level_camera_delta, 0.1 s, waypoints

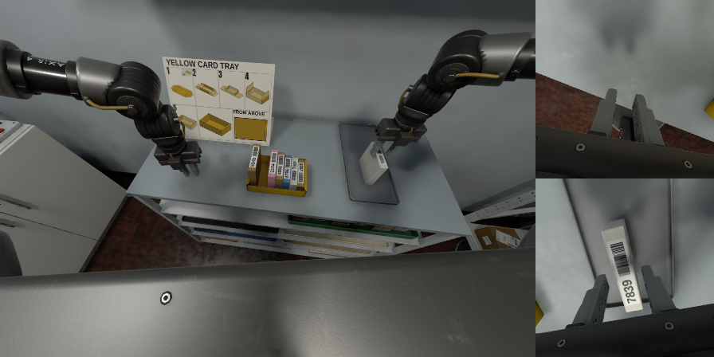R 382 462 392, 0 100 0, 100 0 -6, 42. L -252 491 330, 0 100 0, 100 0 8, 22. Base. Head -3 58. Camera 587, 0 85 53, 100 0 0

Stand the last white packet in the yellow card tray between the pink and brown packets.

R500507500500500500500 L499499500500501501500 B500500500 E503498
